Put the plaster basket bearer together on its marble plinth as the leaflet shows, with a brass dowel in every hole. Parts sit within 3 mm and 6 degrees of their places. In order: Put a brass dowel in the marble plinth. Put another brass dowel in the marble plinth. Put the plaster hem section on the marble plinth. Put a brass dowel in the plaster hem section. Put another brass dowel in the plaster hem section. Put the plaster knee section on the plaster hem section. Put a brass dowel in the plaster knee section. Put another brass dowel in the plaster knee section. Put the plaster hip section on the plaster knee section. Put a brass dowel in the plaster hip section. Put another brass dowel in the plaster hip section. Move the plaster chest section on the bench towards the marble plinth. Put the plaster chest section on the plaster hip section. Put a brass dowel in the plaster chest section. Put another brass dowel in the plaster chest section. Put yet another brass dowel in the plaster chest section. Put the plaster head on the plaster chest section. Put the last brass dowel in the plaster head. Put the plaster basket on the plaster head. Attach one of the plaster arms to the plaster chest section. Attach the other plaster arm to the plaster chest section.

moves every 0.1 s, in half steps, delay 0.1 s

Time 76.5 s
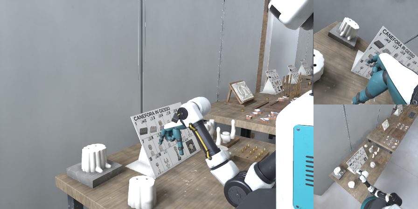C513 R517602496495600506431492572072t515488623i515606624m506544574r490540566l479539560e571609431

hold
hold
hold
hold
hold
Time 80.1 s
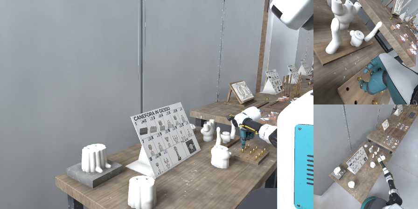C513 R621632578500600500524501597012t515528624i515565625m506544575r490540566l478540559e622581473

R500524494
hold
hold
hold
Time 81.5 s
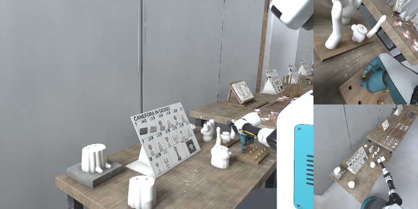C513 R622638577500600500524500597005t515533624i516560625m506544575r490540566l478540559e620583472

Rt500503500i500496500
Rt500503500i500496500
Rt500504500i501495500
Rt500501499i500498499r500500499
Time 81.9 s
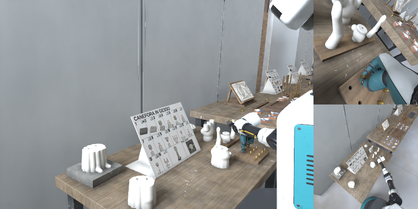C513 R622638578500600500524500597000t515535624i516557626m506544575r490540566l478540559e620582472

Rt500505498i501494497m500500498r500500498l501500499
Rt501509497i502491496m500500497r500500497l501500497
Rm500500497r500500497
R500486494m500500497r500500497
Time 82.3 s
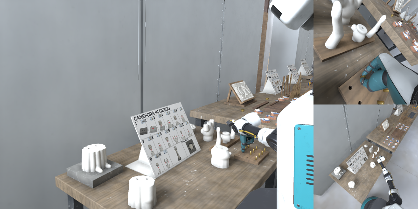C513 R622638578500600500524500597000t515537624i517555625m506544572r490540564l479540557e620582472

R500470494m500500497r500500497l500500498
R498450496m500500497r500500497l500500498
R492434502m500500497r500500497l500501498
R480418507498498498500
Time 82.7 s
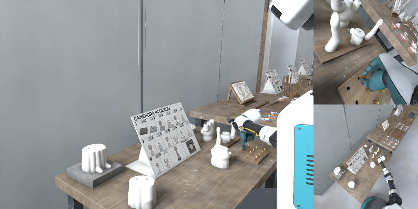C513 R621631578500600500525500597000t515537624i517555625m506544569r490540561l479540555e623582472

R467398512496496498500m500500497r500501497l500501498
R457380513496494498500
R455370511496492500500t502508497i500492497m500500497l500501498
R458372505498490500500
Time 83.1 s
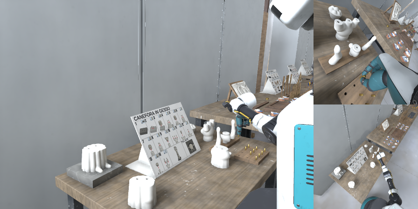C513 R614611581501600498521502598000t515537624i517555625m506544566r490541558l478541553e617575477

R458368501500490500500t503508498m500501498r500501499l500501498
R458368497500490500500
R456366495500488500500
R458372491502486502500m500500499r499501499
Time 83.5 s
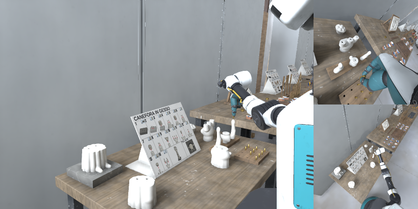C513 R606584582501600497514502599000t516537624i516555625m506545564r490542557l478542551e607562482

R461376490502486502500
R469392488504488500500
R473412486504490500500
R485442489502494500500
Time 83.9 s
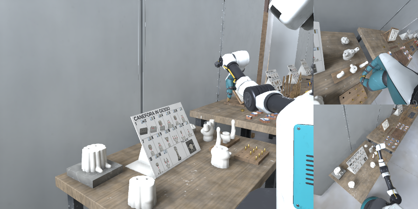C513 R598561581501600499505501600000t516537624i516555625m506545563r490542556l478542551e598546484

R493470492
hold
hold
hold
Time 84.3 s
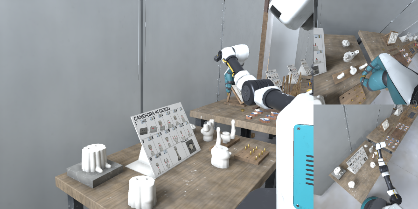C513 R596556580500600499503501600000t516537624i516555625m506545563r489542556l478542551e596541484

hold
hold
R502498494
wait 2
R500496494
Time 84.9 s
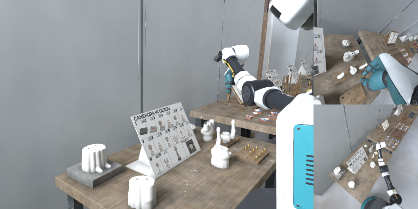C513 R596556580500600500503500600000t516537624i516555625m506545563r489542556l478542551e596541484

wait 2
B500499502
B499497508
B497493517
B495489527
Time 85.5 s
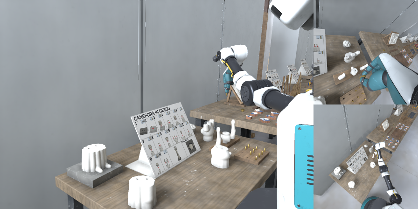C513 R593556581500600500502500600000t516537624i516555625m506545563r489542556l478542551e596541484

B494485536
B493482544
B492479551
B491477558
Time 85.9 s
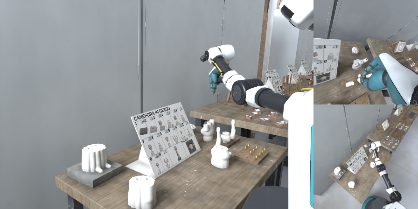C513 R577556584500600500492500600000t516537624i516555625m506545563r489542556l478542551e588541487

B491474565
Rt501508497i501493498r500501500 B490471570
B489470574
B489469577
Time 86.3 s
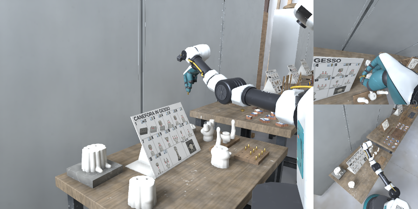C513 R544556584501600500473500596000t516537624i516555625m506545563r490542556l478542551e574541492

B488467580
B488467580
B489467580
B489468578
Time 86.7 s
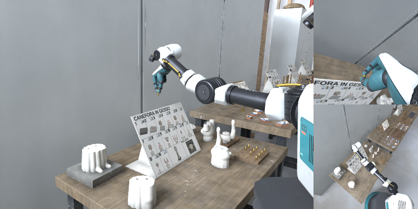C513 R500556574501600500448501585000t515538623i516556625m506545563r490543556l478542551e555541493

B489469577
B489470575
B490471570
R506496498500500502500 B491474563
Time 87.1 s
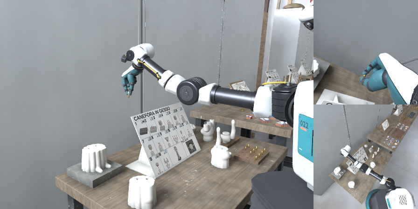C513 R464556555501600500429501571000t515538623i516556625m506545563r490543556l478542551e537541490

R504496496 B491477557
B492480550
B493483543
Rt501507498i502491497 B495486535
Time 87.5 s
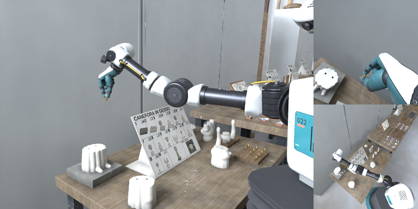C513 R442556537500600500418500558000t515538623i516556625m506545563r490543556l478542551e524542485

B496489527
B497493516
B498497508
hold
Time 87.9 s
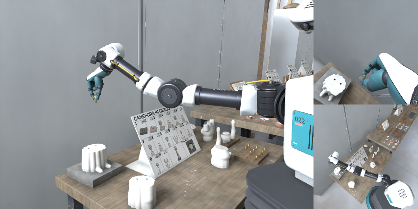C513 R434556529500600500415500552000t515537624i517555625m506545563r490543556l478542551e518542482

R506496496
hold
hold
hold
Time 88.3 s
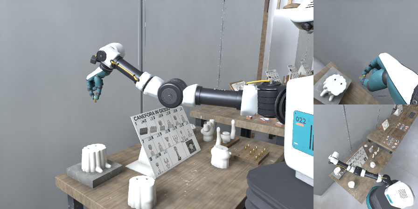C513 R434556528500600500414500552000t515537624i517555625m506545563r490543556l478542551e518542481

hold
hold
R502522496
R500552496500500498500
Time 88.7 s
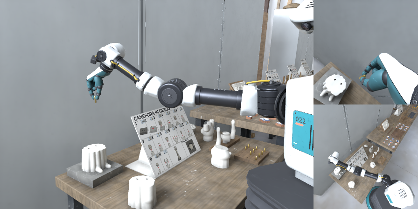C513 R434557529500600500414500552000t515537624i517555625m506545563r490543556l478542551e518542481

R498584498
R498600496
R500616494500498500500
R500622494500496500500
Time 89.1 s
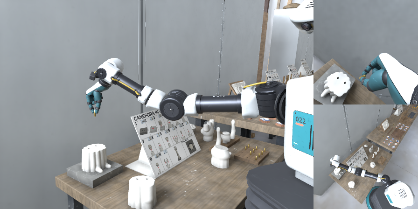C513 R433575528501600500414501552000t515537624i517555625m506545563r490543556l478542551e520554484

R504616494500496502500
R506602494500496504500
R506578494
R504554496
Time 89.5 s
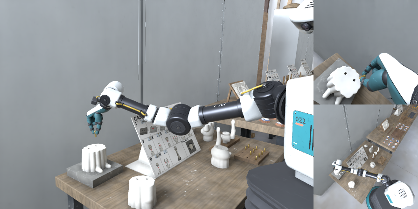C513 R433599527500600500413500549000t515537624i517555625m506545563r490543556l478542551e527569488

R504526496
hold
R504496498t502507498
hold
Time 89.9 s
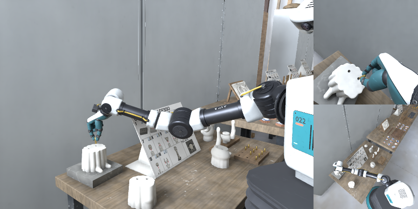C513 R433604527500600500413500549000t515537624i517555625m506545563r490543556l478542551e528573488

hold
hold
hold
R502494498
hold
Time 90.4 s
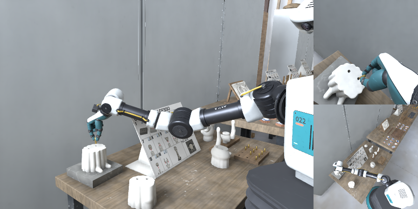C513 R432605527500600500413500549000t516537624i517555625m506545563r490543556l478542551e528573488

hold
hold
R506498498502500502500
R508502498504500504500
R510506499506500506500
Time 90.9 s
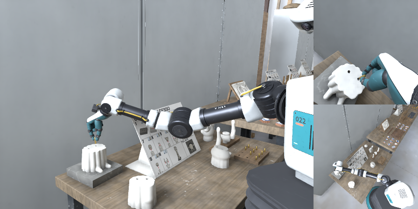C513 R432605527500600500413499549000t516537624i517555625m506545563r490543556l478542551e528573488

R508506498504500506500
R506508498
R504508498
R504508498
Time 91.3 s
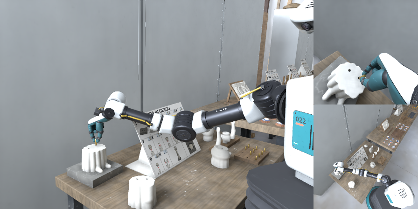C513 R433606527496600503413495549000t516537624i517555625m506545563r490543556l478542551e532577490

R504508498
R504508498
R504508498t503508498
R504506498
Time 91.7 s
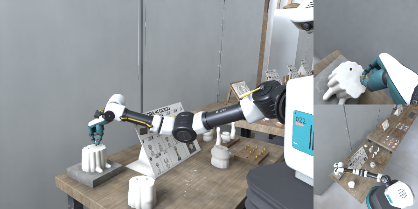C513 R433609527496600503413495549000t516537624i517555625m506545563r490543556l478542551e532578490

R504506498
R504496498
hold
hold
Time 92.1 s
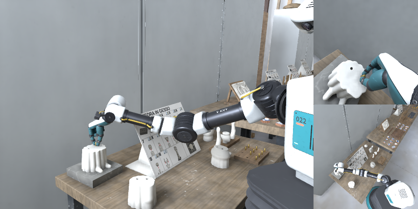C513 R433610527496600503413495549000t517538624i517556625m506545563r490543556l478542551e532578490

hold
hold
hold
R502494498t501506498i500493497
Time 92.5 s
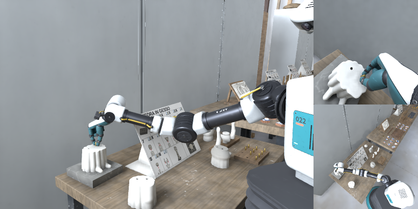C513 R433610527496600503413495549000t517537624i517556625m506545563r490543556l478542551e532578490

Rt500503499i500497499
R502492498t500499500i500501500
R504488498t500497500i500503500
R504470498t500495500i500505500
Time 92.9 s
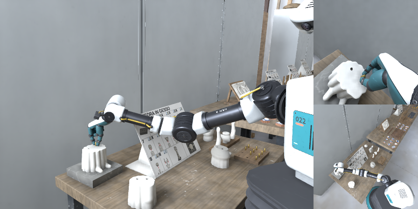C513 R433610527496600503413495549000t516536624i517557625m506545563r490543556l478542551e532578490

R506452498t500491500i499510500m500498503r500498503l500498503
R508448493t499493500i499508500m500497505r500499503
R513458481500502500500m500500506r500498506l501498506
R522472463500504498500m500500504r500500504l501500504
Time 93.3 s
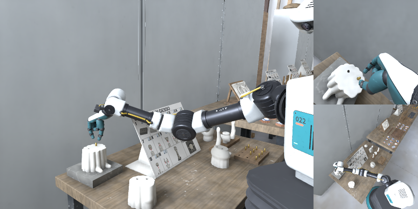C513 R434602526496600503413495549011t516528624i516566625m506542567r490542559l478540553e532576491

R535484448500506498500l501500502
R552496429498506496500m500500502r500500502l500500502
R569504416496504494500m500500502r500500502
R582510411496504494500m500500502r500500502
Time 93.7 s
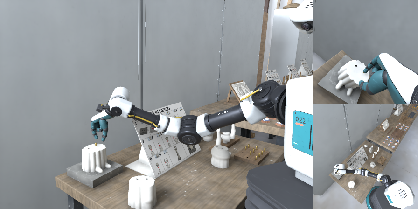C513 R441600515498600503415497552013t515527624i516567625m506543570r490541563l478540557e537582494

R590510409496504494500m500500502r500500502l500500502
R596510410496502494500m500500502
R600508412498498494500m500500502r500499501l501500501
R603504416r500499501
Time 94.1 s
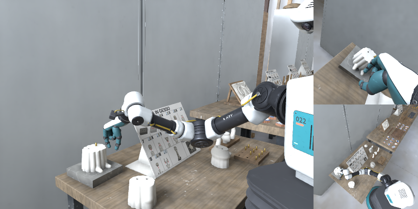C513 R460603497501600502416500554013t515527624i516567625m507543572r490541565l478540559e549589501

R603502418498496498500m500501502
R601500422498494502500l500499500
R594502430498492502500
R578500443498494500500
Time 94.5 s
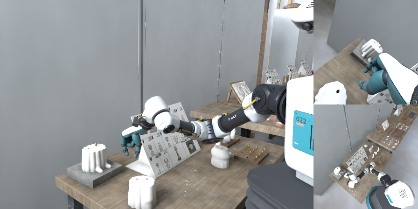C513 R478604483500600502414499552013t515527624i516567625m507543574r490540566l479539559e561589510

R559498455498494500500
R532498472
hold
hold
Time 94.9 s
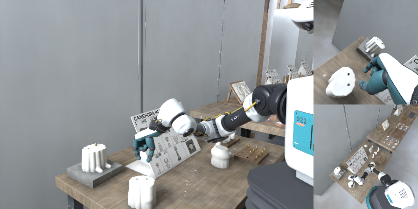C513 R491604474499600501413499548013t515527624i516567625m507544574r490540566l478539559e567589513

hold
hold
hold
hold
B496499494
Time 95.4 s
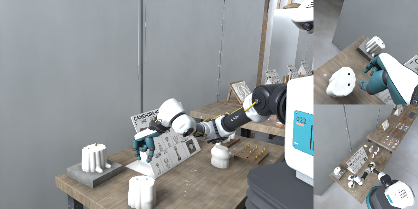C513 R491604474500600501412499548013t515527624i516567625m507544574r490540566l478539559e566589512

B488496483
B479493471
B471491459
B464490449
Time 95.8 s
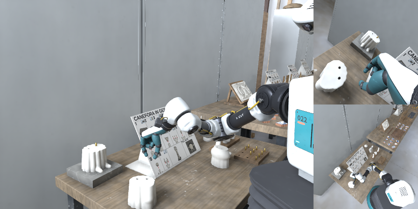C513 R499604486500600501416499554013t515527624i516567625m507544574r490540566l478539559e575589519

B458489441
B453488434
B449487428
B447486425
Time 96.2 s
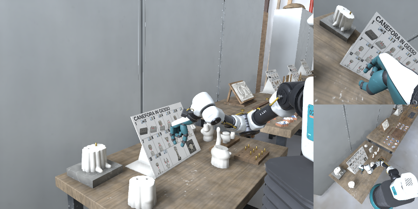C513 R527604514500600501425499567013t515527624i516567625m507544574r490540566l478539559e610589536

B446486423
B446486424
B448486427
B452487433
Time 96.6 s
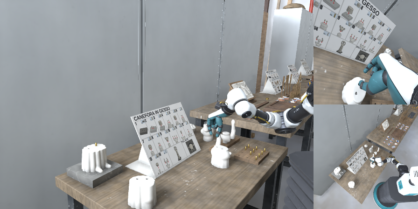C513 R580604550500600501445499584013t515527624i516567625m507544574r490540566l478539559e659589548

B457489439
B463490448
B471492458
B479494469
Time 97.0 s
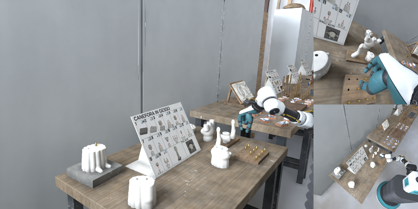C513 R616604564499600501459499591013t515527624i516567625m507544574r490540566l478539559e699589549

B487496481
hold
hold
R492502496 B500500500
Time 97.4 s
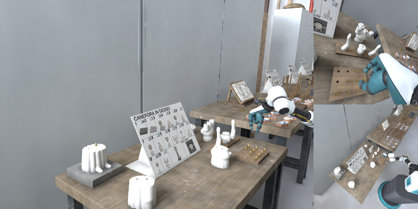C513 R631604568500600501465499594013t515527624i516567625m507544574r490540566l478539559e713590548

R497518486500500500500
R503540476500498502500
R506564464498498502500
R505576456500498502500
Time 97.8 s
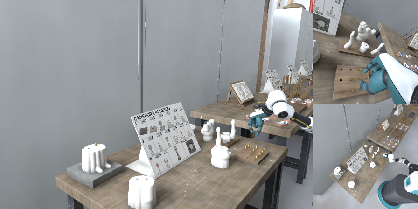C513 R631610566499600500464499593013t515527624i516567625m507544574r490540566l478539559e712596543

R503578452500498500500
R503572454500500498500
R502564464
R502560474500502498500
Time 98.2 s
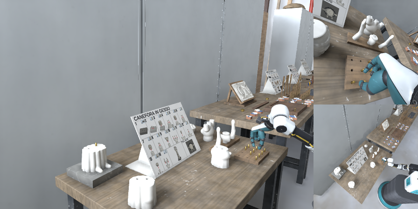C513 R632626557499600499464500593013t515527624i516567625m507544574r490540566l478539559e710614520

R501554486
R500546494
R500526498
R500508498
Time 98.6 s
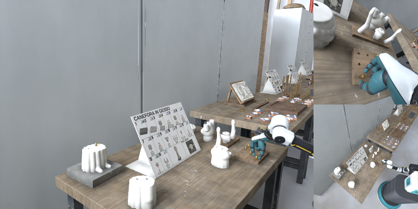C513 R632637555500600500464501593013t515527624i516567625m507544574r490540566l478539559e711619507

hold
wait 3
R498498500
hold
hold
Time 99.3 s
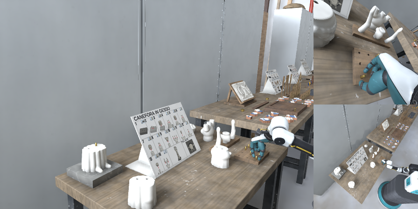C513 R632637555500600500464500593013t515527624i516567625m507544574r490540566l478539559e711619507

hold
Rt500504500i500496500
hold
Ri500496500
Rt500503500i500496500
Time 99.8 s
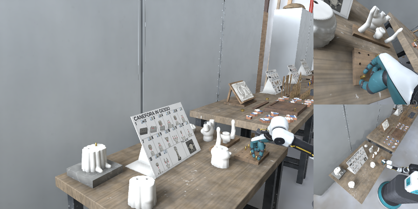C513 R632637555500600500464500593008t515530624i516563625m507544574r490540566l478539559e711619507

Rt499503500i500496500
Rt499503500i500495500
Rt500503500i501495500
Rt500504500i500495500
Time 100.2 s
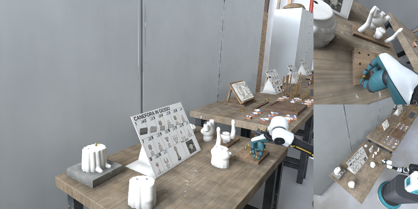C513 R632637555500600500464500593003t515534624i516558625m507544575r490540566l478539559e711619507

Ri500495500
Rt500502500i500497500
Rt501503499i501496498m500500499
Rt501507497i502492496m500500497r500500497l501501498
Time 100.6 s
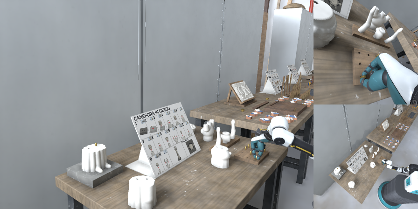C513 R632637555500600500464500593000t515535624i516556626m507544575r490540566l478539559e711619507

Rt501509497i502490496
Rm500500497r500500497l501501497
Rm500500497r500500497
Rm500500497l500500498
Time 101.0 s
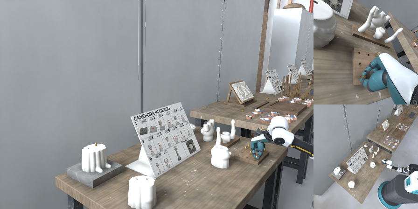C513 R632637555500600500464500593000t515536624i517554625m507544571r490540563l479540557e711619507

Rm500500497r500500497l500500498
hold
R500490498t501509497m500500497r500501497l500501498
R500476498
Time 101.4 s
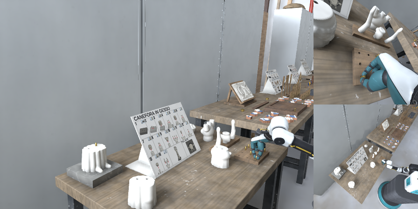C513 R632637555500600500464500593000t515536624i517554625m507544568r490540560l479540554e711619507

R498462502m500500497r500501497l500501498
R496454508
R491446523m500501497r500501498l500501498
R485440543502500500500
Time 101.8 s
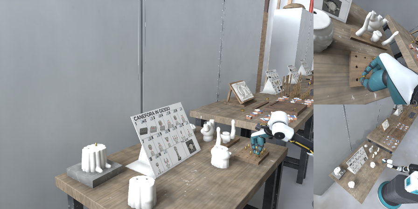C513 R631630556500600500464500593000t515536624i517554625m507544565r490541557l478541552e709618511

R482428559
R482418569500502498500r500502499
R484412569
R484414567500504500500
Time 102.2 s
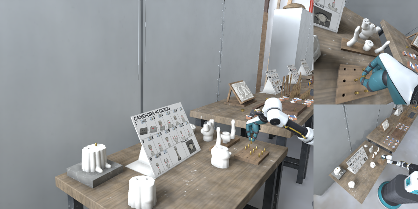C513 R628616569501600500465500594000t515536624i517554625m507545563r490543556l478542551e707608531

R488424559
R491440544500502502500
R494460528
R495478512
